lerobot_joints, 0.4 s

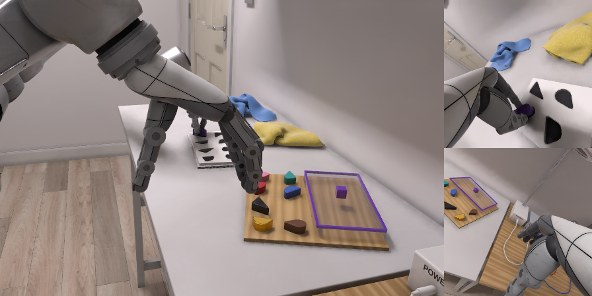R joints 62 92 -23 136 90 -90 63, 503 -328 1023, 0 0 -100, 100 0 0, 104, tips 9 -10 133, 25 112 135, 7 113 135, -11 113 131. L joints 104 82 -112 132 63 -88 130, 574 388 835, 2 4 -100, -53 -84 -5, 5, tips 16 -36 134, 17 -64 135, 7 -49 68, -11 -47 60. Torso joints 504. Base. Camera 469 -774 1235, 14 92 -37, 99 -14 2
{"right_j1.pos": 61.8, "right_j2.pos": 91.7, "right_j3.pos": -22.8, "right_j4.pos": 136.0, "right_j5.pos": 89.7, "right_j6.pos": -90.2, "right_j7.pos": 62.5, "right_grip.pos": 100, "right_thumb_x.pos": 8.8, "right_thumb_y.pos": -9.9, "right_thumb_z.pos": 133.1, "right_index_x.pos": 24.9, "right_index_y.pos": 112.3, "right_index_z.pos": 134.9, "right_middle_x.pos": 6.5, "right_middle_y.pos": 112.7, "right_middle_z.pos": 135.3, "right_ring_x.pos": -11.4, "right_ring_y.pos": 113.1, "right_ring_z.pos": 131.3, "left_j1.pos": 104.1, "left_j2.pos": 81.5, "left_j3.pos": -112.2, "left_j4.pos": 131.5, "left_j5.pos": 63.1, "left_j6.pos": -87.5, "left_j7.pos": 129.9, "left_grip.pos": 5, "left_thumb_x.pos": 16.1, "left_thumb_y.pos": -35.6, "left_thumb_z.pos": 133.9, "left_index_x.pos": 16.9, "left_index_y.pos": -64.4, "left_index_z.pos": 135.3, "left_middle_x.pos": 6.7, "left_middle_y.pos": -48.8, "left_middle_z.pos": 67.9, "left_ring_x.pos": -10.8, "left_ring_y.pos": -46.8, "left_ring_z.pos": 60.4, "t1.pos": 503.5, "forward.pos": 0.0, "left.pos": 0.0, "turn_left.pos": 0.0}

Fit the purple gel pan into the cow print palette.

{"right_j1.pos": 61.9, "right_j2.pos": 91.6, "right_j3.pos": -22.9, "right_j4.pos": 135.9, "right_j5.pos": 89.6, "right_j6.pos": -90.3, "right_j7.pos": 62.5, "right_grip.pos": 100, "right_thumb_x.pos": 8.8, "right_thumb_y.pos": -9.9, "right_thumb_z.pos": 133.1, "right_index_x.pos": 24.9, "right_index_y.pos": 112.2, "right_index_z.pos": 134.9, "right_middle_x.pos": 6.5, "right_middle_y.pos": 112.7, "right_middle_z.pos": 135.4, "right_ring_x.pos": -11.4, "right_ring_y.pos": 113.0, "right_ring_z.pos": 131.4, "left_j1.pos": 103.1, "left_j2.pos": 81.3, "left_j3.pos": -112.4, "left_j4.pos": 131.5, "left_j5.pos": 61.9, "left_j6.pos": -86.9, "left_j7.pos": 130.1, "left_grip.pos": 0, "left_thumb_x.pos": 18.1, "left_thumb_y.pos": -54.8, "left_thumb_z.pos": 127.8, "left_index_x.pos": 20.0, "left_index_y.pos": -45.4, "left_index_z.pos": 128.1, "left_middle_x.pos": 6.7, "left_middle_y.pos": -48.9, "left_middle_z.pos": 67.9, "left_ring_x.pos": -10.8, "left_ring_y.pos": -46.9, "left_ring_z.pos": 60.4, "t1.pos": 503.4, "forward.pos": -0.1, "left.pos": 0.0, "turn_left.pos": 0.0}
